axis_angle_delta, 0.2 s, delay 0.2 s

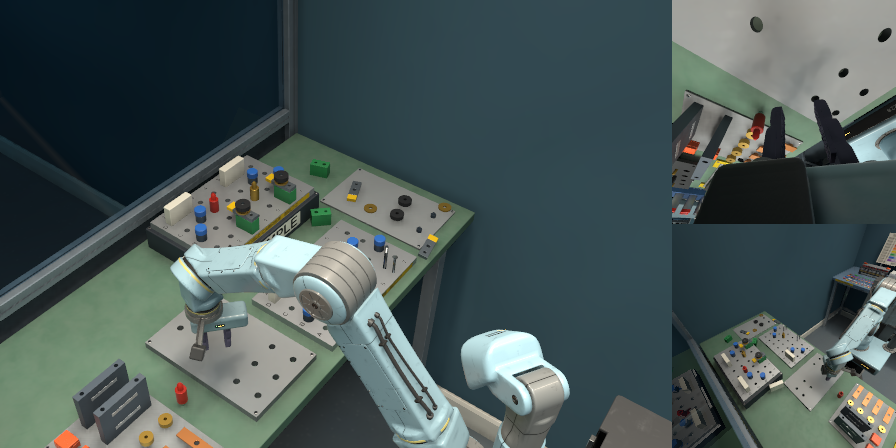R 571 34 954, 0 -1 -100, -66 -75 1, 31. Base. Camera -138 662 2070, 42 -63 -66, -81 -59 4

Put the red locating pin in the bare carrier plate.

position: 0.3 9.0 -0.3; rotation: 0.53 -0.21 0.82 0.8
base: 0.0 0.0 0.0
